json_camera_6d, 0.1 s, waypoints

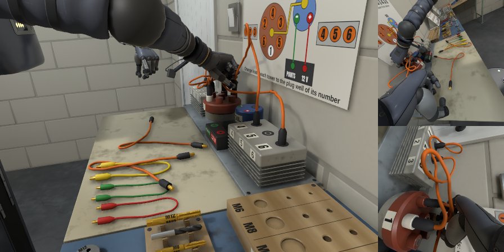R 148 -119 793, 69 72 0, 39 -38 84, 1, tips 14 36 106, 18 60 110, 7 45 62, -10 43 56, -22 42 51. L -175 -175 949, -9 96 28, -54 -28 79, 15, tips 17 -26 107, 17 -68 108, 7 -43 74, -10 -40 66, -22 -39 60. Base. Camera 321, -6 -93 -37
{"right": {"position": [0.148, -0.119, 0.793], "rotation": [-0.607, 0.578, 0.546, 0.394, -0.377, 0.838], "gripper": 0.001, "thumb": [0.014, 0.036, 0.106], "index": [0.018, 0.060, 0.110], "middle": [0.007, 0.045, 0.062], "ring": [-0.010, 0.043, 0.056], "little": [-0.022, 0.042, 0.051]}, "left": {"position": [-0.175, -0.175, 0.949], "rotation": [-0.838, 0.082, -0.540, -0.539, -0.284, 0.793], "gripper": 0.015, "thumb": [0.017, -0.026, 0.107], "index": [0.017, -0.068, 0.108], "middle": [0.007, -0.043, 0.074], "ring": [-0.010, -0.040, 0.066], "little": [-0.022, -0.039, 0.060]}, "base": [0.000, 0.000, 0.000]}

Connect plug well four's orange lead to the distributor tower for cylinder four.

{"right": {"position": [0.142, -0.119, 0.795], "rotation": [-0.617, 0.581, 0.532, 0.393, -0.358, 0.847], "gripper": 0.000, "thumb": [0.020, 0.059, 0.090], "index": [0.024, 0.034, 0.092], "middle": [0.007, 0.045, 0.062], "ring": [-0.011, 0.043, 0.056], "little": [-0.022, 0.042, 0.051]}, "left": {"position": [-0.174, -0.174, 0.949], "rotation": [-0.832, 0.088, -0.548, -0.548, -0.281, 0.788], "gripper": 0.015, "thumb": [0.017, -0.026, 0.107], "index": [0.017, -0.068, 0.108], "middle": [0.007, -0.043, 0.073], "ring": [-0.010, -0.040, 0.066], "little": [-0.021, -0.039, 0.060]}, "base": [0.000, 0.000, 0.000]}
